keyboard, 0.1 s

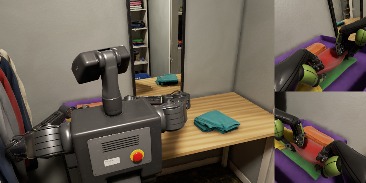R -224 663 1168, -45 89 9, -44 -31 84, 11, tips 15 34 124, 21 60 125, 4 60 125, -12 58 121, -28 61 110. L -323 662 1146, 38 89 26, -8 31 -95, 12, tips 15 -33 124, 21 -60 126, 4 -61 126, -12 -59 121, -28 -62 110. Base. Camera 1580, -2 40 92, 100 6 0

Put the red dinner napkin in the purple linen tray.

R> d1 s2 k1 z9 thumb 0 -1 0 index 0 1 1 middle 0 2 0 ring 0 2 0 little 0 2 0 L> s2 k1 z8 index 0 -1 0 ring 0 -1 0 little 0 -2 0
